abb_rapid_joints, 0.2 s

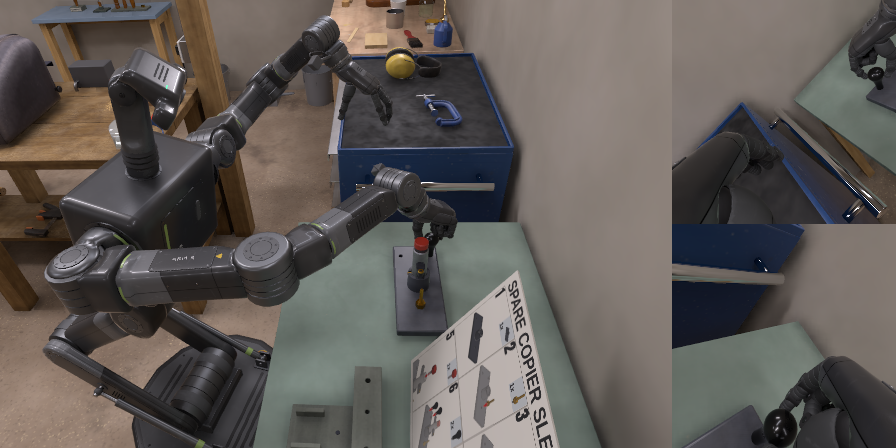R joints 105 -10 -89 50 -99 57 -159, 610 199 893, 0 2 -100, 73 69 1, 19, tips 16 25 124, 14 72 125, 7 45 69, -10 42 62, -22 40 57. L joints 27 92 25 114 94 -93 25, 393 430 1058, 0 0 -100, -100 0 0, 96, tips 15 12 123, 21 -106 124, 4 -106 125, -13 -107 122, -28 -104 102. Torso joints 175. Base. Camera 681 -625 1617, -26 72 -64, 95 30 -6
T_ROB_R: MoveAbsJ [104.8,-10.3,-89.4,50.5,-98.6,56.6,-158.8], vmax, fine, tool0;
T_ROB_R: g_MoveTo 18.5;
T_ROB_R: Set_thumb [16.0,24.6,124.4];
T_ROB_R: Set_index [14.5,71.6,125.3];
T_ROB_R: Set_middle [6.5,44.6,68.9];
T_ROB_R: Set_ring [-9.8,41.8,61.8];
T_ROB_R: Set_little [-21.8,40.5,56.6];
T_ROB_L: MoveAbsJ [26.7,92.5,24.6,113.7,93.8,-93.0,24.7], vmax, fine, tool0;
T_ROB_L: g_MoveTo 96.0;
T_ROB_L: Set_thumb [15.1,12.0,123.1];
T_ROB_L: Set_index [21.1,-105.7,124.2];
T_ROB_L: Set_middle [4.0,-106.2,125.3];
T_ROB_L: Set_ring [-12.6,-106.9,121.5];
T_ROB_L: Set_little [-28.1,-104.4,102.2];
Set_torso [174.9];
Set_base [0.0,0.0,0.0];

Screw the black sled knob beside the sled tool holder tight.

T_ROB_R: MoveAbsJ [104.8,-10.5,-89.4,50.2,-98.4,56.7,-159.0], vmax, fine, tool0;
T_ROB_R: g_MoveTo 20.8;
T_ROB_R: Set_thumb [4.8,24.2,124.4];
T_ROB_R: Set_index [23.5,72.0,125.3];
T_ROB_R: Set_middle [6.5,44.6,68.1];
T_ROB_R: Set_ring [-9.9,41.8,61.2];
T_ROB_R: Set_little [-21.6,40.5,56.7];
T_ROB_L: MoveAbsJ [26.6,92.6,24.6,113.6,93.8,-92.8,24.6], vmax, fine, tool0;
Set_base [0.0,-0.1,0.0];
